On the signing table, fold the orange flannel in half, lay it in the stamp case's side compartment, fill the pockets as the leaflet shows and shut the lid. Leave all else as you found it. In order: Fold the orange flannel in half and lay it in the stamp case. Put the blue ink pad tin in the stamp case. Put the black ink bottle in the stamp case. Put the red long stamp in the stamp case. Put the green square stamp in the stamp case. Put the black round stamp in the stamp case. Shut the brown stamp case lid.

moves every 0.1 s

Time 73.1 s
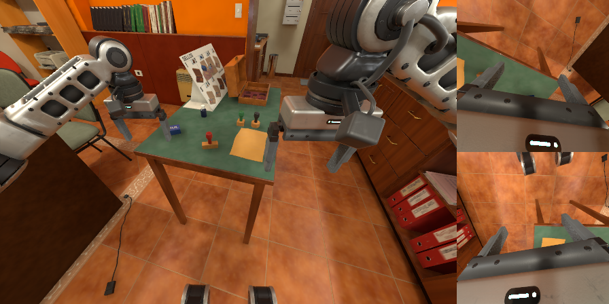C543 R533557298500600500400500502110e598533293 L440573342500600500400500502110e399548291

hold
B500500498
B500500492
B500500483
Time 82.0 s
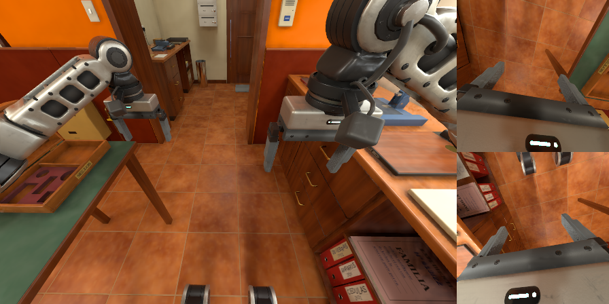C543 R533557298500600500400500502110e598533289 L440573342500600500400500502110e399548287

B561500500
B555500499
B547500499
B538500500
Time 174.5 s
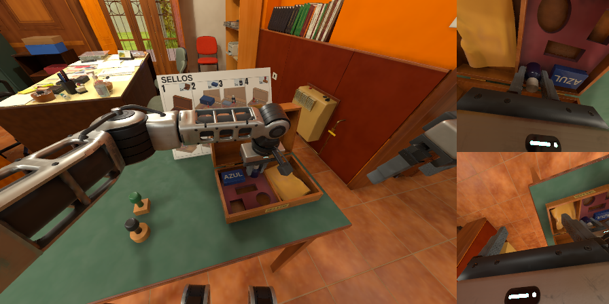C543 R584561298496598520401499484110e630530234 L522600332496599517403500475031e454544307

L500503500
L500503499
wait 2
L500501499
L500500499499500500508
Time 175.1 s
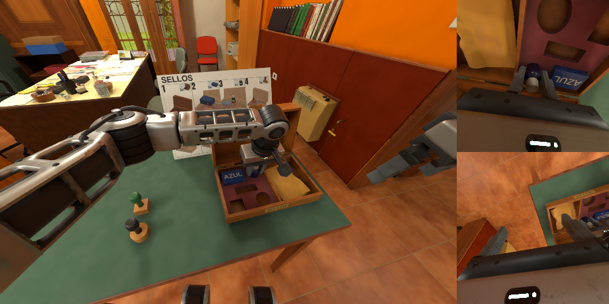C543 R584561298496598520401499484110e630530234 L522601332496598517403500475031e454545307

hold
hold
L500499500
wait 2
L499499500
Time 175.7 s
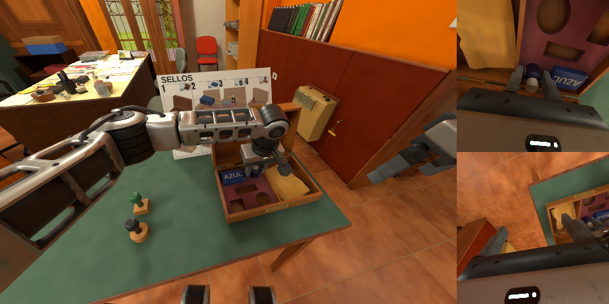C543 R584561298496598520401499484110e630530234 L522601332496599516403500475039e454544307

L499495500
L500490500
L501484500
L501478499
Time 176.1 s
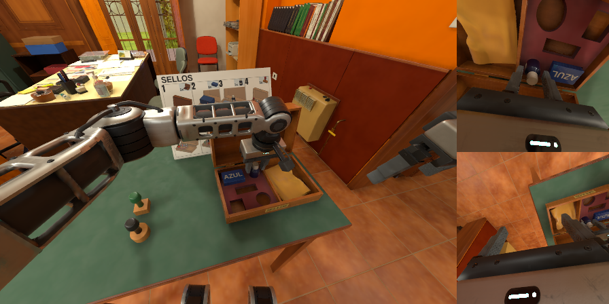C543 R584561298496598520401499484110e630530234 L522595332496599516403500475039e453543307

L501474497
L501474496
L501484497e501488501
hold
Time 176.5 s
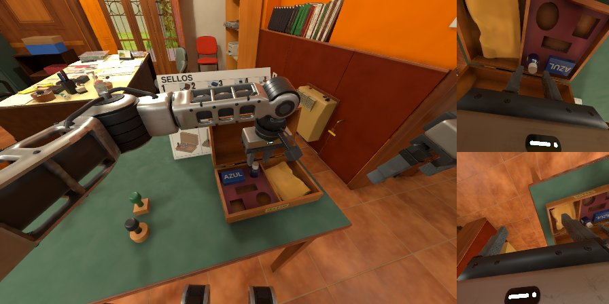C543 R584561297496598520401499484110e630530234 L522586331496599516403500475039e454537308

hold
hold
L496497497500501500500
L491493493
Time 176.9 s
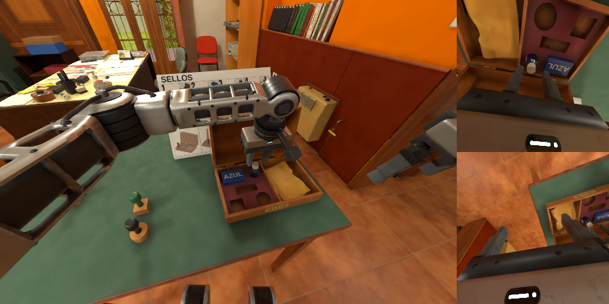C543 R584561298496598520401499484110e630530234 L521585330496599516403500476039e453536308

L485489490499502499500
L480488487498503500500
L476488487498504500500
L473489488499504500500
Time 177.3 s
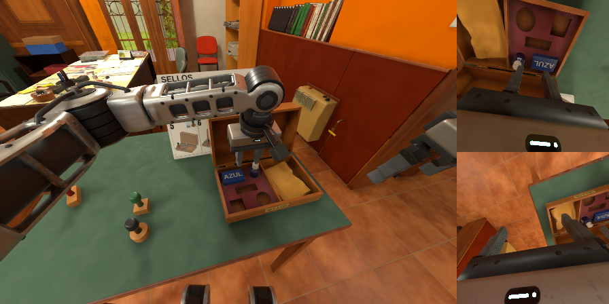C543 R584561298496598520401499484110e630530234 L512580325498599515402501481039e444535308

L469492490499505500500
L467495491498506500521
L464498491498507500500
L461499490498508501500
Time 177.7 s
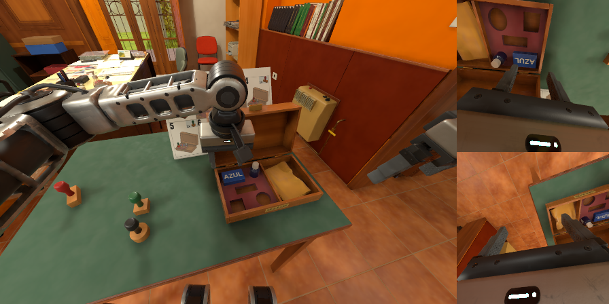C543 R584561298496598520401499484110e630530234 L497578320499599513400501491060e429536306

L457498490498509501500
L455497490498510500500e454497483
L455497490498510500500
L455497491499510501500
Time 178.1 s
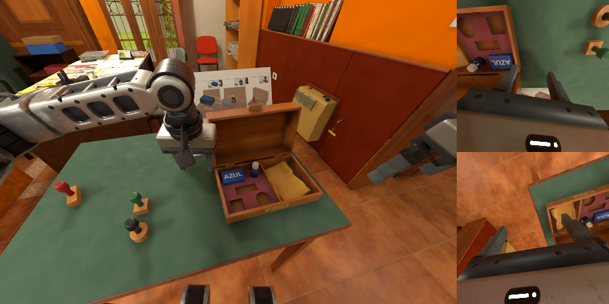C543 R584561298496598520401499484110e630530234 L477577316501599511400500506060e409535299

L455497492499511501500
L455498492498511500500
L457499493498511500500
L459500494498510501500
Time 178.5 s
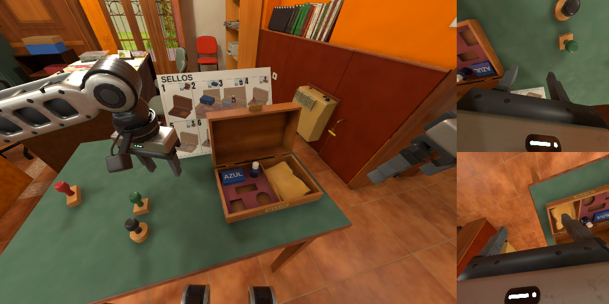C543 R584561298496598520401499484110e630530234 L458576313503600509402501522060e392536286

L458501496498510501500
L457501498499511501500
L456502497499511501500
L456503497499511501500
